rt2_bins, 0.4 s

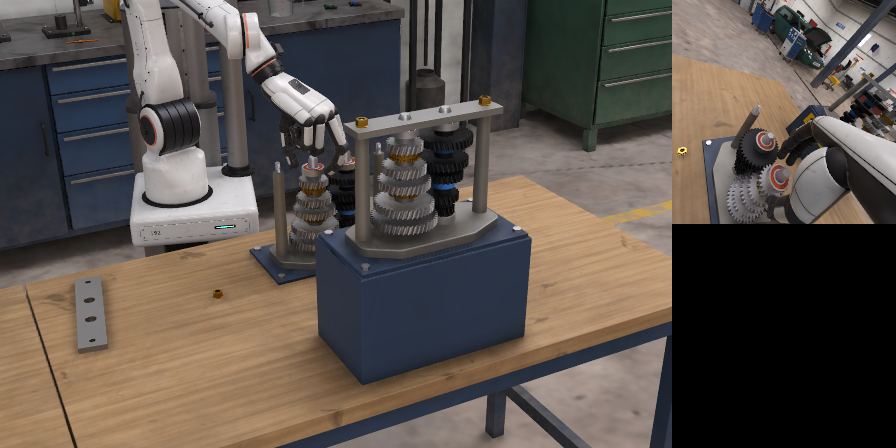R 388 294 1015, 0 0 -100, 55 83 0, 64, tips 21 24 177, 34 109 178, 9 109 178, -14 56 91, -30 55 83. Base. Camera 2081 89 1676, -90 13 -43, 16 99 -2

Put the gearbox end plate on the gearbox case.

0 128 128 140 128 128 128 136 128 128 128 128 128 128 128 128 128 128 128 130 127 127 128 128 128 128
